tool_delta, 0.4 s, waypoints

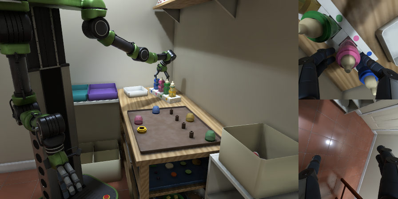R -268 520 554, 46 73 -50, 50 -68 -54, 126, tips 0 -75 146, 12 74 147, -12 74 147. L 109 420 1725, 0 100 0, -94 0 34, 60, tips 0 39 145, 12 -38 146, -12 -38 147. Base. Camera 1350, 0 32 95, 100 0 0

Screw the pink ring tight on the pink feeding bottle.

R500500500i500500500m500500500 L500500500500500498491t500495501i500505500m500505500 B500500500
